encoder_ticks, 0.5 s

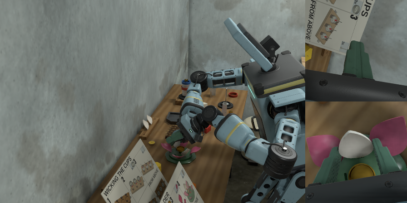R joints 102 10 -113 92 -120 96 144, 497 -110 76, 35 -50 -79, -83 -56 -1, 51. L joints 92 75 -63 127 -128 64 -37, 531 333 341, 82 -8 -57, 57 -4 82, 0. Torso joints 472. Base. Camera 516 1651 1096, 6 -91 -40, -100 -5 -2
3208,2160,765,3092,680,3145,3690,51,3092,2898,1335,3495,593,2778,1624,0,472,0,0,2048

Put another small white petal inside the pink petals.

3199,2157,760,3083,673,3138,3691,42,3092,2898,1335,3495,593,2778,1624,0,472,0,0,2048
